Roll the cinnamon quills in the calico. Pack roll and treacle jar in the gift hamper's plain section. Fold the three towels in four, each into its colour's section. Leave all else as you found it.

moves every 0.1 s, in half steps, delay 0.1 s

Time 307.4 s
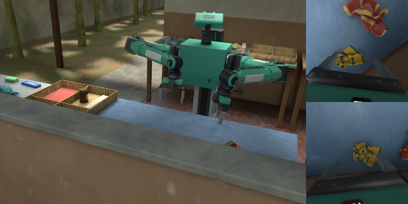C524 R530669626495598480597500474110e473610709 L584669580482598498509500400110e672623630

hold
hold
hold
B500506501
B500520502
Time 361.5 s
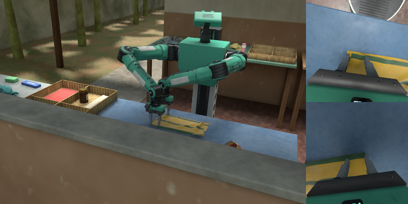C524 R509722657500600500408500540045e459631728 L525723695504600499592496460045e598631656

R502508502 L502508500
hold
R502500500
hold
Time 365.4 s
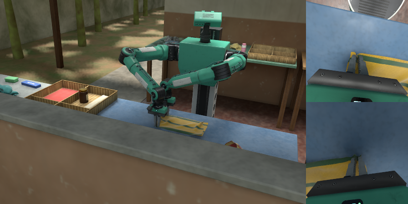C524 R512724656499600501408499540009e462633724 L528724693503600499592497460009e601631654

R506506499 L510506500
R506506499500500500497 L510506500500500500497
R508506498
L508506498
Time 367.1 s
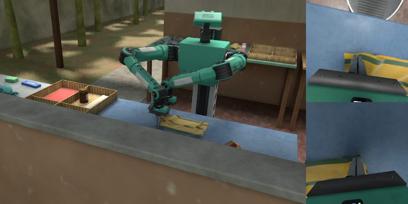C524 R514721655500600500408500540002e462631725 L530721692503600499592497460003e604629653

R506468501 L507472503502500502500
R506470501 L506472501
R504472499 L504472499500500502500
R504472499 L504474499501500504500
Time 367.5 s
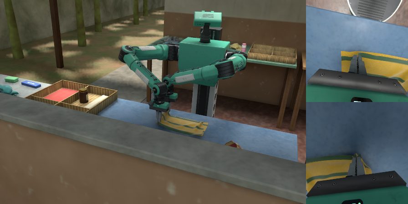C524 R514715655500600500408500540002e461629726 L531715692501600500592499460003e606626652

L504484499
R502494502
hold
hold
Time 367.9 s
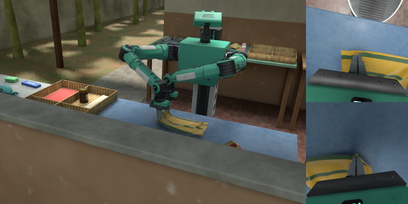C524 R514713655500600500408500540002e461628726 L531713692500600500592500460003e608625651

hold
R499508496e507504492 L498508498
R496518491e508510490 L490516494e490510502
R494522489e506516490 L490520492
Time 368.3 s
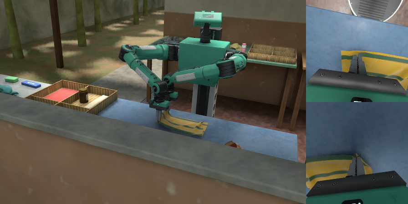C524 R514715654500600500408500540002e462628725 L530715691500600500592500460003e607626652

R494522491e506516490 L490520494
R494520491 L491520496
R496518491500500500500 L490518494
R499516494 L495516495
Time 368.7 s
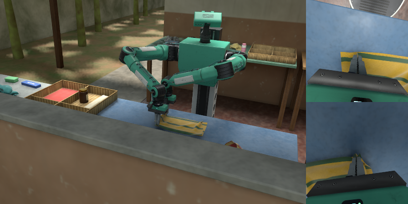C524 R512720652500600500408500540002e463631724 L527720689500600500592500460003e605630652

R499510496 L500512498
R500506498 L502510500
R502508498 L502510500
R502508498 L502514500
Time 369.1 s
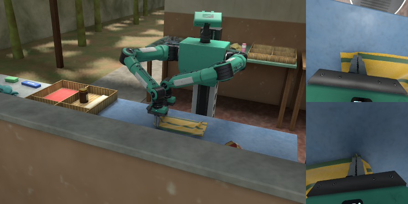C524 R512722651500600500408500540002e463633723 L527721689500600500592500460003e604631652

R500506498 L502518500
R500504498
hold
R502498502
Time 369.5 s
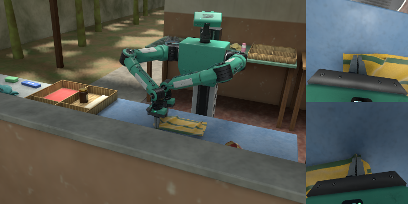C524 R512723650500600500408500540002e463634723 L527724688500600500592500460003e604632652

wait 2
L502500502
hold
L502502502
L502502502500502500514
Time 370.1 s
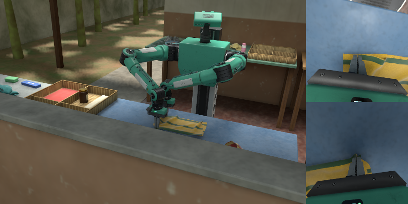C524 R512723650500600500408500540002e463634723 L527724688500600500592500460003e604633652

L501500504500502500507
L497500505500500500508
L495500503
L495498503500500500510
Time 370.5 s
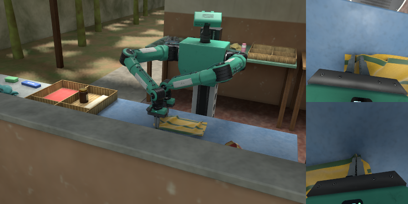C524 R512723650500600500408500540002e463634723 L526724689500600500591500460017e603633653

L495498503
L495498503500500502507
L495500503
L495500503500498500507
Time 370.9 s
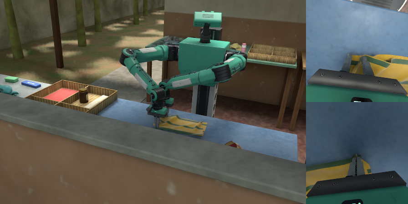C524 R512723650500600500408500540002e463634723 L524724690500600500591500459030e602633653

L495500505
L495502505500500500500
hold
hold
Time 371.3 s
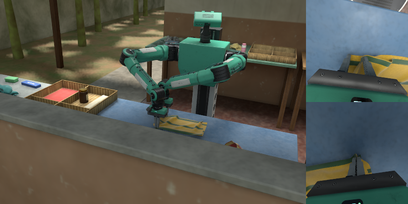C524 R512723650500600500408500540002e463634723 L523724690501600500592499460037e601634654

hold
L502500500499500494500
L502498500496500489506
L504498499
L506500501500500498506
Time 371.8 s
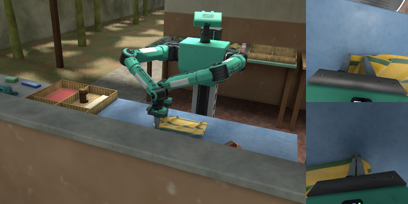C524 R512723650500600500408500540002e463634723 L523724690506600498591494460043e598633656

L510500498
L510500498500500500506
L510500498
L510500498
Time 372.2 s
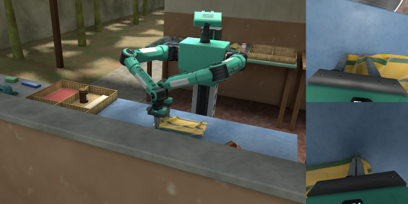C524 R512723650500600500408500540002e463634723 L524724690506600498591494460055e599633655

L508502498501500506500
L504504499504500511500
hold
hold
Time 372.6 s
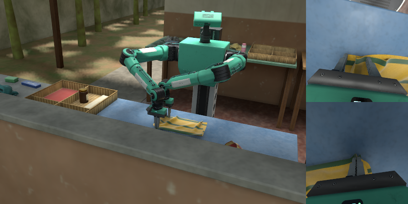C524 R512723650500600500408500540002e463634723 L525724689501600500592499460055e602634653

hold
hold
L502504500
L502506502498500500500
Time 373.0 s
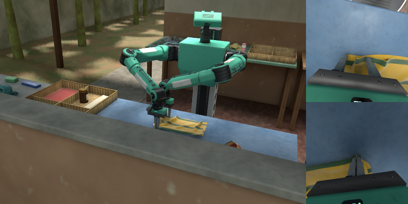C524 R512723650500600500408500540002e463634723 L525724689501600500592499460055e602634653

hold
L502506502500500500500
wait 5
L502504500500500500494
L504504499
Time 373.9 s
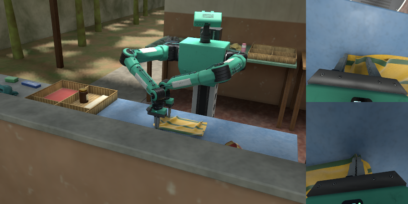C524 R512723650500600500408500540002e463634723 L525724689501600499592498460054e602634653

L506504499500500500496
L508506498
L508506498500500500495
L510504498
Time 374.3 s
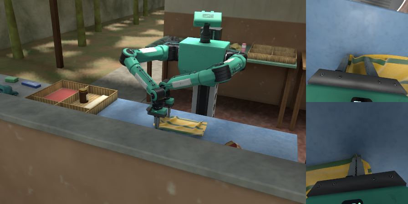C524 R512723650500600500408500540002e463634723 L525724689502600499592498460040e603634653

L508504498500500500496
L508506498
L508506498500500500495
L510506498
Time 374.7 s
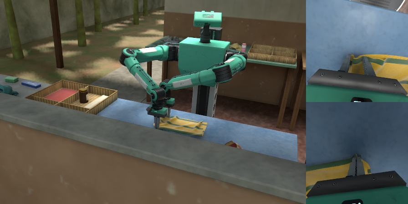C524 R512723650500600500408500540002e463634723 L526724689502600499592498460031e603634653

L508504498500500498496
L508504498
L506506499500500500495
L508506498
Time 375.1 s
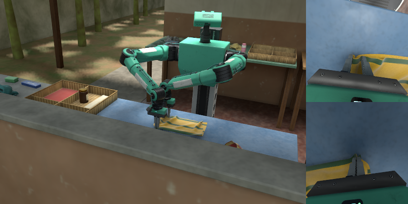C524 R512723650500600500408500540002e463634723 L527724688503600499592497460022e604633652

L508506498500500498496
L510504498
L508506498500500498495
L508506498
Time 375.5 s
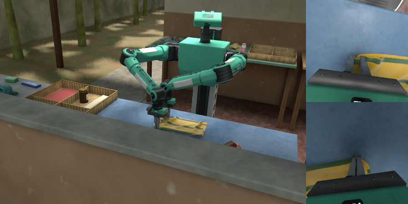C524 R512723650500600500408500540002e463634723 L528724688503600499592496460015e604633652

L508504498500500498495
L510506498
L510506498497500497500
L510504498
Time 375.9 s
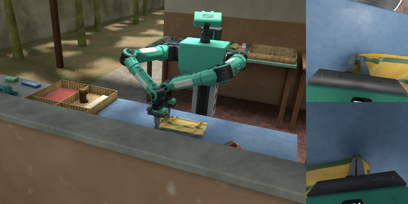C524 R512723650500600500408500540002e463634723 L529724687504600498592496460013e604633652

L508504498500500498496
L508506498500500500504
L508506500
L508504500500500498500
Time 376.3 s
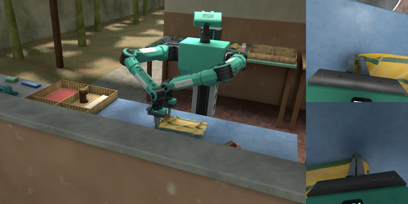C524 R512723650500600500408500540002e463634723 L530724687504600498592495460013e605633652

hold
L504506499
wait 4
L504504499500500500500
L504504499500500502500
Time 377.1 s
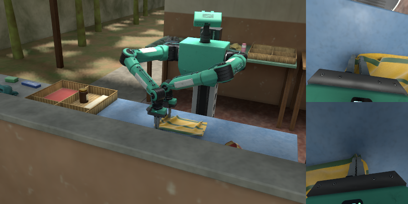C524 R512723650500600500408500540002e463634723 L530724687505600498592495460013e605633652

hold
hold
hold
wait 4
L504504499500500500490
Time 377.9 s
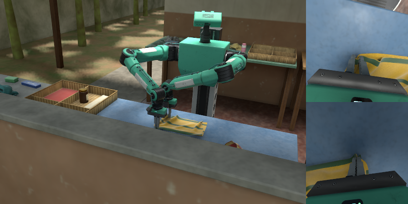C524 R512723650500600500408500540002e463634723 L530724687504600498592496460013e606633651

hold
L504504501500500500494
L504504501500500498494
L504504499500500498494
